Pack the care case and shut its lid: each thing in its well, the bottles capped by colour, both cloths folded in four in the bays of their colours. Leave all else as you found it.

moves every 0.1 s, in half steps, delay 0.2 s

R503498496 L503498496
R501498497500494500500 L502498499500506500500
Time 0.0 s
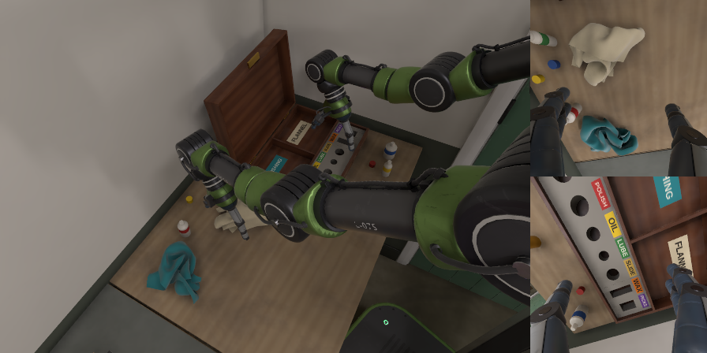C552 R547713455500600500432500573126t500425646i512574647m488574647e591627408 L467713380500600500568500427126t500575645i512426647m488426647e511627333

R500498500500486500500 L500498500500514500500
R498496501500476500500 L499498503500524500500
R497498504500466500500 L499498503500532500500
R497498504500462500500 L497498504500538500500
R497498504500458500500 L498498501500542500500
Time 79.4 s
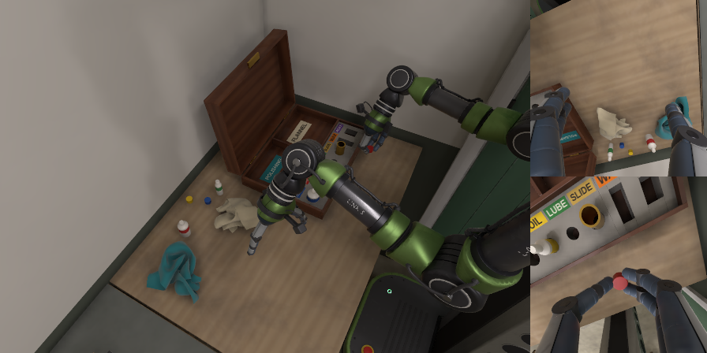C552 R576717445500600500580500561010t500486645i512513646m488513646e650654394 L500695357500600500419500442126t500575645i512426647m488426647e580653312

R497450526500536500500
R492454529500534500500
R487456529501534502500
R481458530501534502500
R481460530500534500500
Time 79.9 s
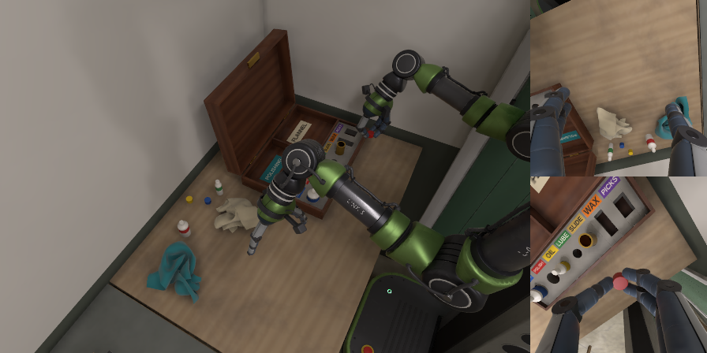C552 R575707451500600500592500540010t500486645i512513647m488513646e650654394 L500695357500600500419500442126t500575645i512426647m488426647e580653312

R481464530500532500500
R486468525500528500500
R487474520500522500500
R491480513500516500500
R495488507501510502500
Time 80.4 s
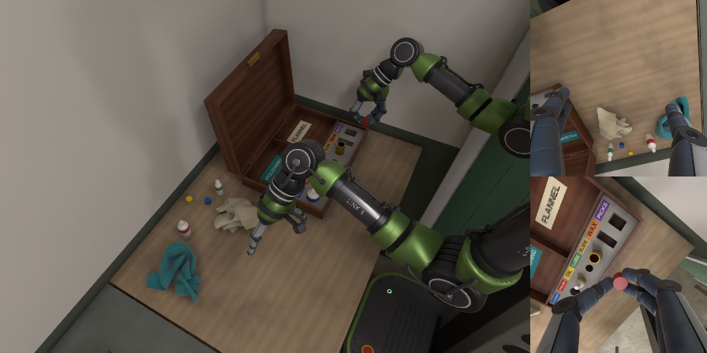C552 R571698458500600500599500515010t500486645i512513647m488513646e647654397 L500695357500600500419500442126t500575645i512426647m488426647e580653312

hold
hold
hold
B503500500
B511500500
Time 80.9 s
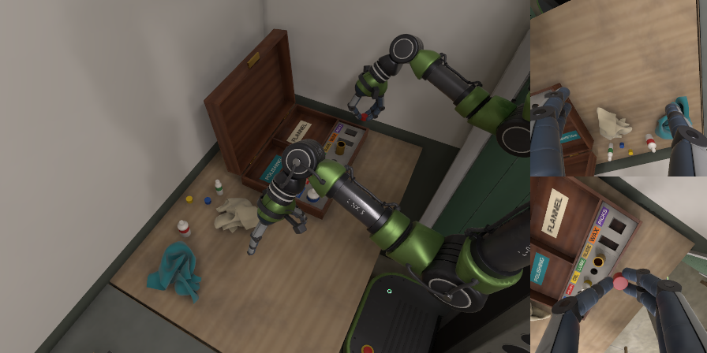C552 R570696459499600500600501509010t500486645i512513647m488513646e646654398 L500695357500600500419500442126t500575645i512426647m488426647e580653312

B523500500
R496502502499500498500 B535500499
B545500499
B550500499
Rt500513495i500486494m500489495 B552500499
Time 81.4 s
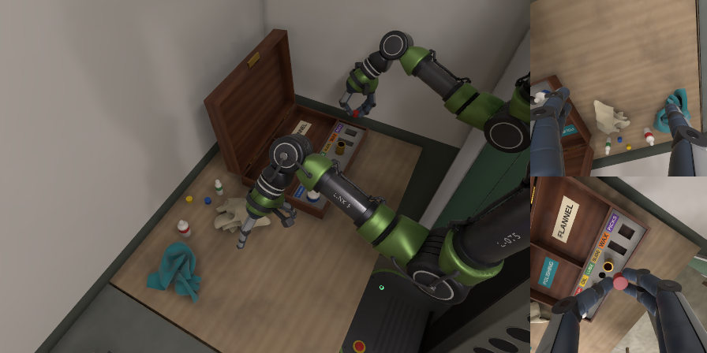C552 R564696463499600500600501509010t500486645i512513647m488513646e639654402 L494694361499600500419499442126t500575645i512426647m488426647e572653317

B550500499
B544500500
B536500500
B525500500
B513500499
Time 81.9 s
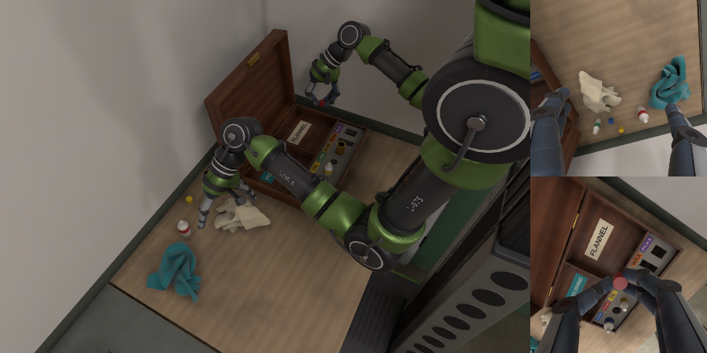C552 R538697478500600500600500508010t500485645i512513646m488512646e616654415 L467695377500600499419500442126t500575645i512426647m488426647e549653330

hold
hold
hold
hold
hold
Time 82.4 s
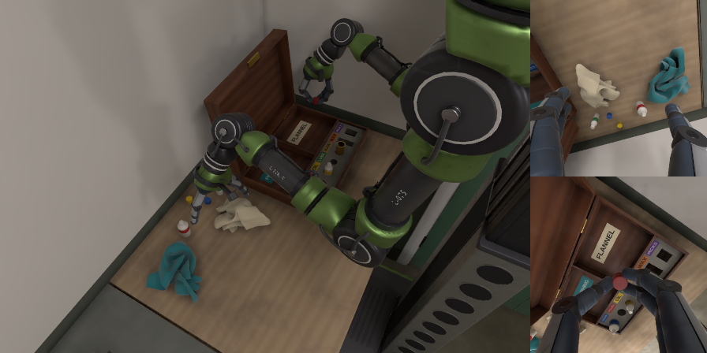C552 R535696480499600500600501508010t500485645i512513646m488512646e610654418 L465694379500600500418500442126t500575645i512426647m488426647e544653333

hold
hold
hold
hold
hold
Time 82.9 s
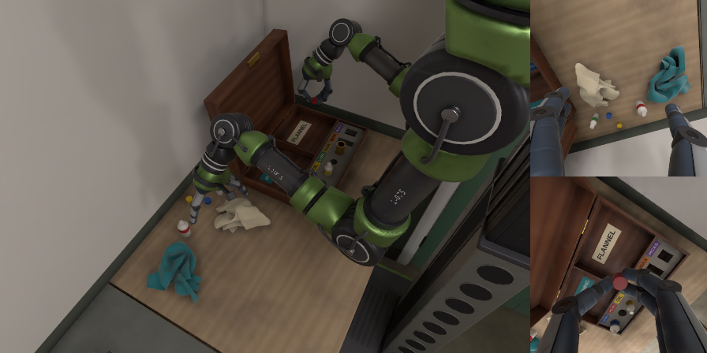C552 R534697481500600500600500508010t500485645i512513646m488512646e610654419 L463695379500600500419500442126t500575645i512426647m488426647e543653334

hold
hold
hold
R502510499e500510500 L502510499e500510500
R504524498e500526500 L504524498e500526500
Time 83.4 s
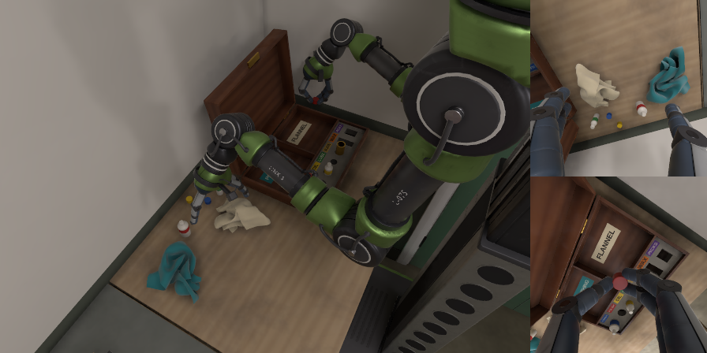C552 R534697480500600500600500508010t500485645i512513646m488512646e610654419 L464695379500600500418500442126t500575645i512426647m488426647e543653333

R504544498e500542500 L504544498e500542500
R501558497e500550500 L501558497e500550500
R501562497e500552500 L501562497e500552500
R501556497e500552500 L501556497e500552500
R502550499e498552501 L502552499e500552500
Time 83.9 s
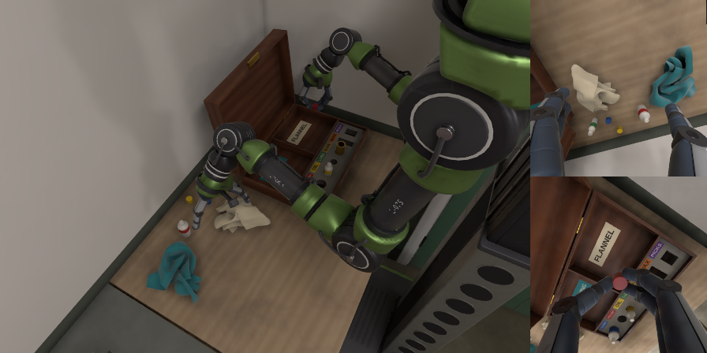C552 R534705480500600500600500508010t500485645i512513646m488512646e610660419 L464703379500600500418500442126t500575645i512426647m488426647e543659333

R502548499e498552501 L502548499e498552501
R502540499e497552504 L502542499e496552502
R502526499e497542504 L502526499e496540502
hold
hold
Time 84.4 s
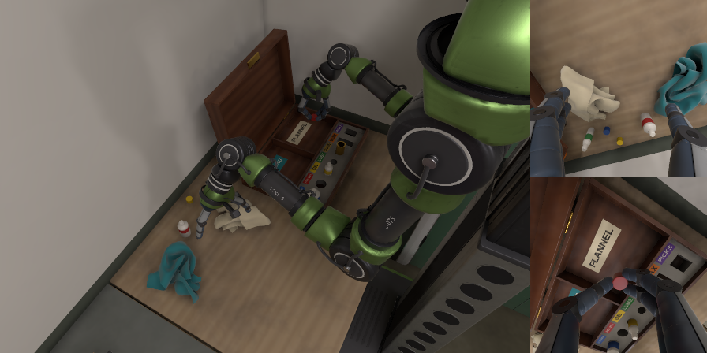C552 R534716480500600500600500508010t500485645i512513646m488512646e610671418 L464714379500600500418500442126t500575645i512426647m488426647e543670333

hold
L491500500500506500500t500498500i500502500m500502500
L479498502500514500500t500490500i500510500m500510500
L464498504500522500500t500488500i500512500m500512500
L454498507500526500500t500489500i500511500m500511500
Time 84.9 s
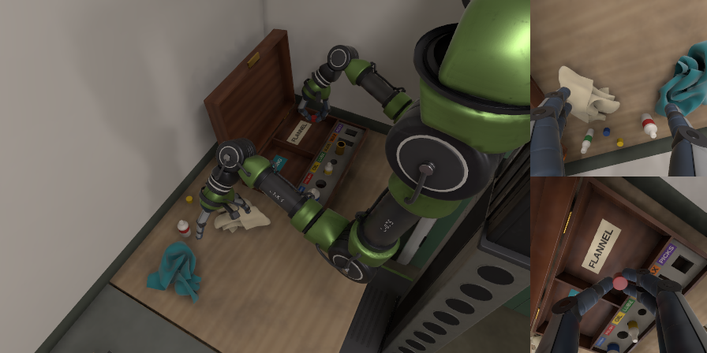C552 R534716480500600500600500508010t500485645i512513646m488512646e610674419 L463715379500600500417500444126t500574646i512428647m488428647e543673334

L450498507500530500500t500489500i500511500m500511500
L448498508501530502500t500489500i500511500m500511500
L449498510501530502500t500489500i500511500m500511500
L450498507501530502500t500489500i500511500m500511500
L448496508501532502500t500489500i500511500m500511500
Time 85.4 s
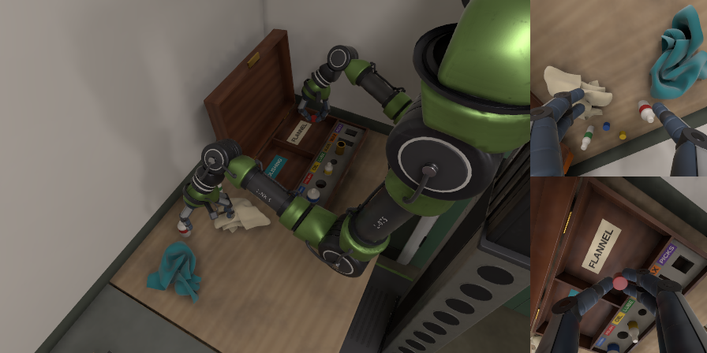C552 R534717480500600500600500508010t500485645i512513646m488512646e610674419 L454714381500600499409500460094t500556646i512445647m488445647e538672336

L450496507501532502500t500489500i500511500m500511500
L448500508501530502500t500489500i500511500m500511500
L449506510501530502500t500492499i500506499m500506499
L449512510501526502500t500498500i500502500m500502500
L453516512500524500500t500492498i500506499m500506499
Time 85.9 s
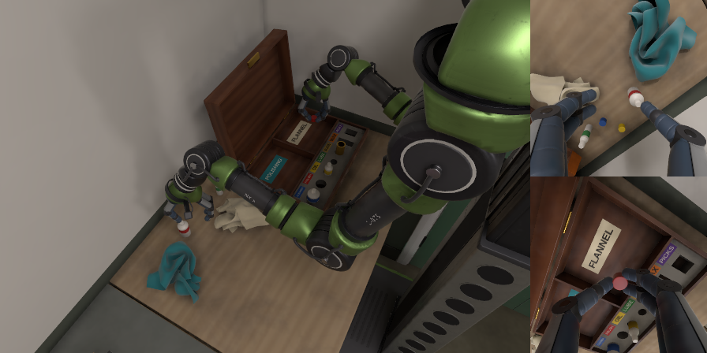C552 R534717480500600500600500508010t500485645i512513646m488512646e610674419 L441714383500600499401500484058t500538646i512463647m488463647e532670339

L461518511502518499500t500481496i500515498m500515498
L472516507502514499500t500495500i500504500m500504500
L484510504t500506502i500496501m500496501
L494504501501502502500t500511502i500493501m500493501
hold
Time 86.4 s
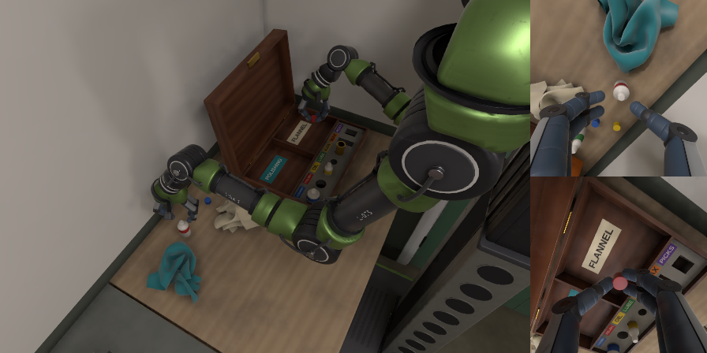C552 R534717480500600500600500508010t500485645i512513646m488512646e610674419 L433718385500600500400500499034t500524643i512473646m488473646e525668342

hold
hold
L502506499
L500514500
Rt500513495i500485493m500490496 L499524503
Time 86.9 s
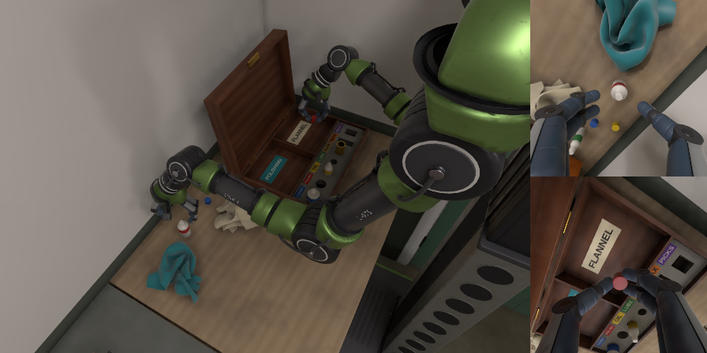C552 R534717480500600500600500508010t500485645i512513646m488512646e610674419 L432718386500600500400500500051t500535645i512467647m488467647e524668342

L497530504
L499534503
L501536502
L503536501
L502536499
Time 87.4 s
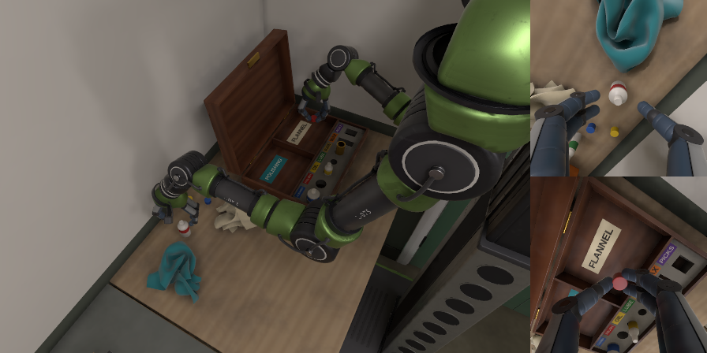C552 R534717480500600500600500508010t500485645i512513646m488512646e610674419 L431725386500600500400500500051t500535645i512466647m488466647e523667342

L502534499
L502530499
L502522499
L502516499
hold
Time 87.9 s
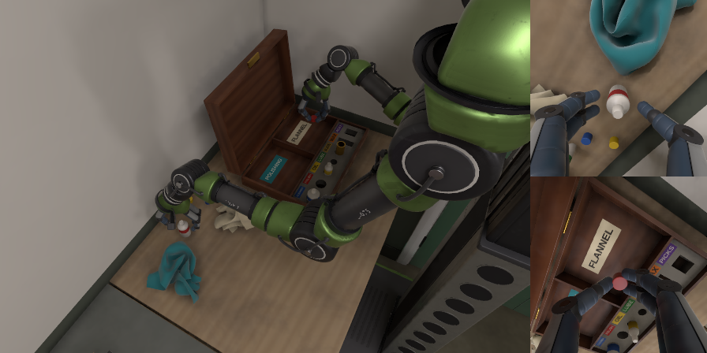C552 R534717480500600500600500508010t500485645i512513646m488512646e610674419 L431732387500600500400500500051t500535645i512466647m488466647e523667343

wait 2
Lt500496500i500504500m500504500
Lt500495500i500505500m500505500
Lt500495500i500505500m500505500
Lt500495500i500505500m500505500
Lt500495500i500505500m500505500
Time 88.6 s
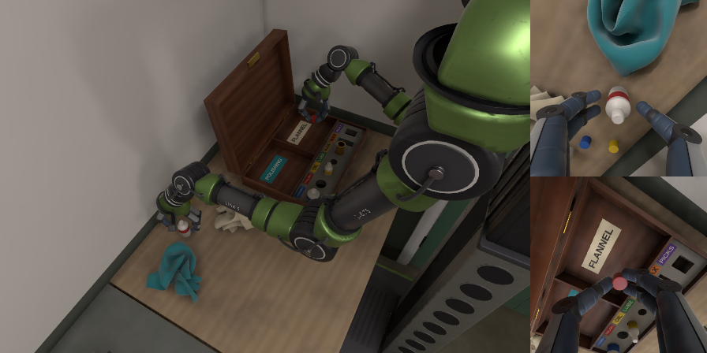C552 R534717480500600500600500508010t500485645i512513646m488512646e610674419 L431734387500600500400500500046t500532646i512469647m488469647e523667343

Lt500495500i500505500m500505500
Lt500495500i500505500m500505500
Lt500495500i500505500m500505500
Lt500495500i500505500m500505500
Lt500495500i500505500m500505500
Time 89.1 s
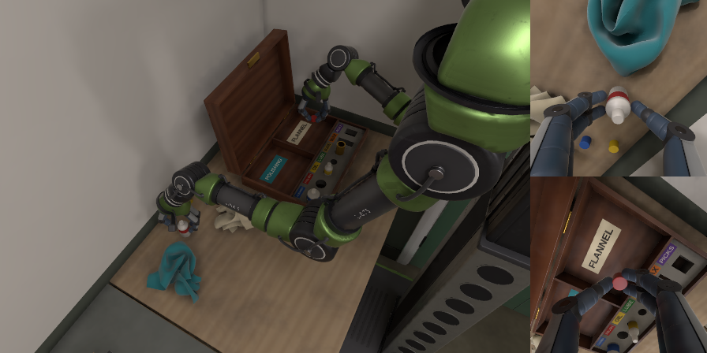C552 R534717480500600500600500508010t500485645i512513646m488512646e610674419 L431734387500600500400500500031t500525645i512476647m488476647e523667343

Lt500500499i500500499m500505500
Lt500496499i500503499m500502499
Lt500490497i500507498m500506498
Lt500485495i500511497m500509497
Lt500489496i500509497m500508497
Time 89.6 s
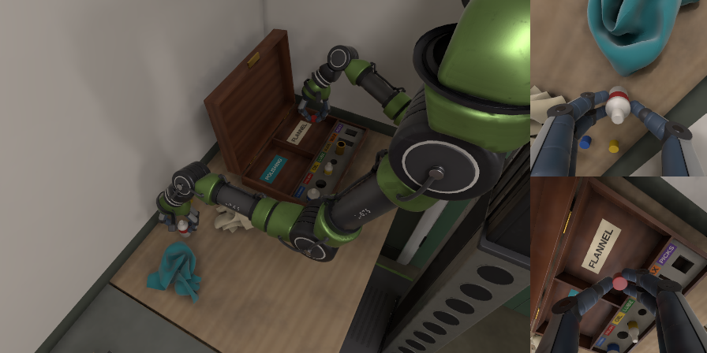C552 R534717480500600500600500508010t500485645i512513646m488512646e610674419 L431734387500600500400500500026t500522646i512479646m488481647e523667343

hold
Li500510497m500509497
hold
hold
L502478499t500489496
L504454498t500488496i500511497
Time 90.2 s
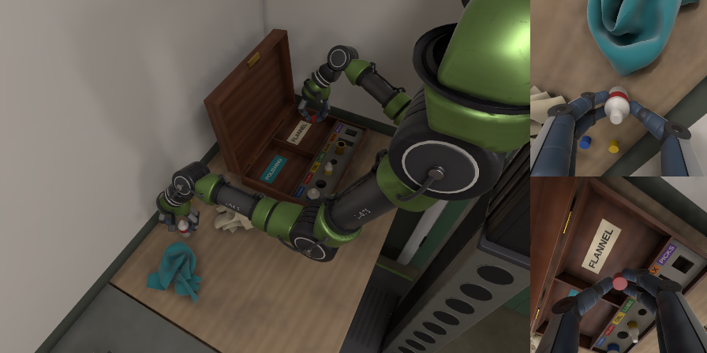C552 R534717480500600500600500508010t500485645i512513646m488512646e610674419 L431734387500600500400500500023t500520645i512479646m488481646e523667343

L505428497m500510497
L510414497500502500500
L522416500
L542428504500504500500t500486495i500512496m500511496
L566450507500506500500i500513496m500512496
